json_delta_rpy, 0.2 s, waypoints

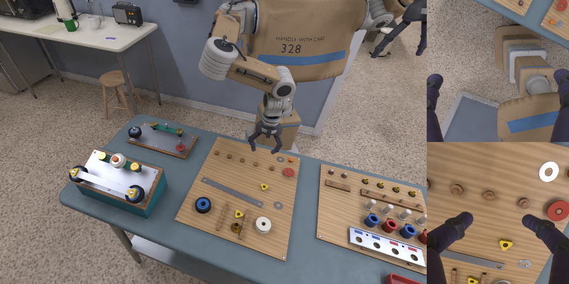R 323 -181 986, -1 0 -100, 31 95 -1, 57, tips 0 -37 146, 0 37 147. L 282 202 1341, 0 0 -100, 0 -100 0, 126, tips 0 75 146, 0 -74 147. Base. Camera 915 -449 1653, -70 8 -71, 11 99 0

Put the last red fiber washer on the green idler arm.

{"right": {"position": {"x": 20.0, "y": 36.7, "z": -8.0}, "rotation": {"roll": 0.1, "pitch": -0.1, "yaw": 7.0}, "grip": 0.46, "thumb": {"thumb_x": 0.0, "thumb_y": -0.5, "thumb_z": 0.2}, "index": {"index_x": 0.0, "index_y": 0.3, "index_z": 0.0}}, "left": {"position": {"x": 0.0, "y": 0.4, "z": -0.1}}, "base": {"forward": -0.1, "left": 0.1, "turn_left": 0.0}}
